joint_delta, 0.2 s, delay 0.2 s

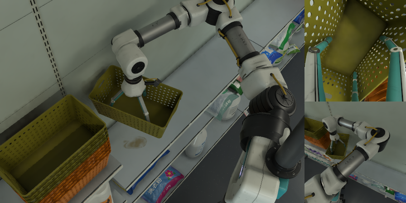R joints 109 49 -108 106 -79 83 146, 466 -170 382, 0 0 -100, 3 100 0, 175, tips 0 -91 201, 83 47 200, -83 46 200. Torso joints 545. Base. Camera 162 447 1443, 20 -53 -82, -92 -39 2

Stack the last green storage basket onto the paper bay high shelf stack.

R574496549479571595397500t500474489i506516495m492519493 T503 B500500500
